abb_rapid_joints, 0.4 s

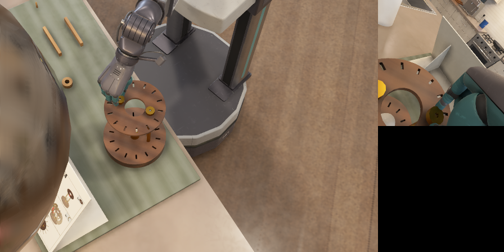R joints -24 112 45 -10 -76 14, 604 228 1173, 0 -1 -100, 99 15 0, 4, tips 12 30 123, 17 64 122, 6 35 81, -8 30 75, -17 32 65. Torso joints 680. Base. Camera 1178 838 2761, -37 -23 -90, -67 74 8
MoveAbsJ [-23.7,111.6,45.4,-9.6,-75.9,14.5], vmax, fine, tool0;
g_MoveTo 3.9;
Set_thumb [12.1,30.3,122.6];
Set_index [16.9,63.9,122.5];
Set_middle [5.9,34.5,80.8];
Set_ring [-8.0,30.0,75.2];
Set_little [-17.0,31.8,64.8];
Set_torso [680.2];
Set_base [0.0,0.0,0.0];

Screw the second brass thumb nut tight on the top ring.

MoveAbsJ [-23.8,111.6,46.1,-9.6,-76.0,14.6], vmax, fine, tool0;
g_MoveTo 11.8;
Set_thumb [11.5,25.3,122.6];
Set_index [18.8,68.8,122.5];
Set_middle [6.3,34.4,80.3];
Set_ring [-8.0,30.1,75.3];
Set_little [-16.9,31.8,64.6];
Set_base [0.0,0.1,0.0];
